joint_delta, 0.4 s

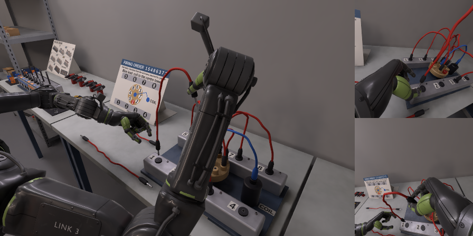R joints 58 61 -5 90 95 -89 47, 487 -356 392, 10 80 -59, 99 -13 -2, 4, tips 13 33 124, 16 58 126, 6 46 62, -10 43 56, -22 43 50. L joints 72 20 -82 111 27 -56 118, 465 -146 159, 1 -77 -63, -100 1 -3, 21, tips 15 -22 125, 15 -72 126, 6 -44 75, -10 -40 66, -21 -39 59. Torso joints 431. Base. Camera 69 -655 602, 65 57 -50, 65 -76 -2

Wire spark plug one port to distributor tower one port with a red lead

R500500501501501500501496t504522492i504477491m500500500r500500500l500500500 L490450500417498530488497t500499500i500501500m500500500r500500500l501500500 B500500500
